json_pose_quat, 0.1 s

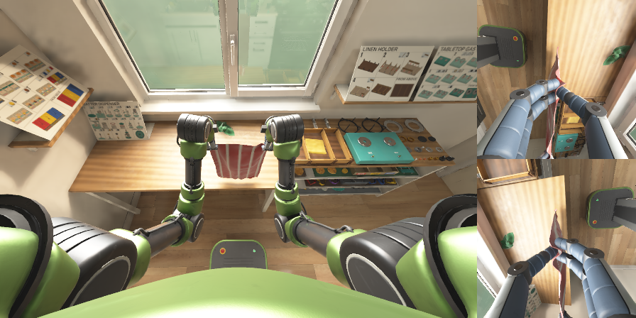R 511 -120 1270, 14 7 -99, -99 0 -14, 0, tips 0 -5 146, 12 6 147, -12 5 147. L 512 107 1272, 14 -8 -99, 99 2 14, 0, tips 0 6 146, 12 -4 147, -12 -3 148. Base. Head 0 58. Camera 103 0 1816, 53 0 -85, 0 -100 0
{"right": {"position": [0.511, -0.120, 1.270], "rotation": [0.074, -0.706, 0.704, -0.024], "gripper": 0.000, "thumb": [0.000, -0.005, 0.146], "index": [0.012, 0.006, 0.147], "middle": [-0.012, 0.005, 0.147]}, "left": {"position": [0.512, 0.107, 1.272], "rotation": [0.077, 0.700, 0.709, 0.021], "gripper": 0.000, "thumb": [0.000, 0.006, 0.146], "index": [0.012, -0.004, 0.147], "middle": [-0.012, -0.003, 0.148]}, "base": [0.000, 0.000, 0.000], "head": [-0.001, 1.013]}

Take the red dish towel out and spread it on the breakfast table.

{"right": {"position": [0.490, -0.121, 1.268], "rotation": [0.070, -0.705, 0.706, -0.021], "thumb": [0.000, 0.026, 0.125], "index": [0.012, -0.020, 0.133], "middle": [-0.012, -0.020, 0.133]}, "left": {"position": [0.489, 0.108, 1.269], "rotation": [0.070, 0.704, 0.707, 0.021], "thumb": [0.000, -0.006, 0.140], "index": [0.012, 0.006, 0.143], "middle": [-0.012, 0.008, 0.142]}}
